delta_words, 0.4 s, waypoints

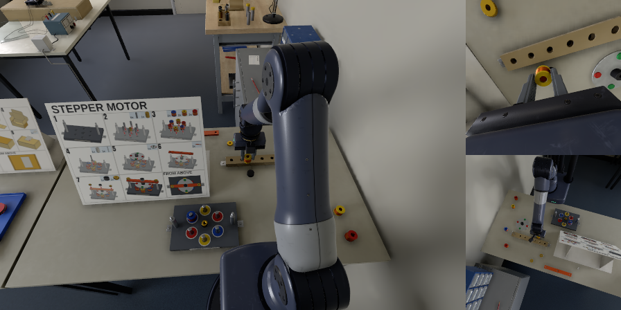R 60 675 500, 0 100 0, 100 0 6, 30. Base. Head -3 53. Camera 758, 0 80 60, 100 0 0

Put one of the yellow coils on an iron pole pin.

R left 75 up 20 near 123 tipaway 0 close 10 B500500500 E500500
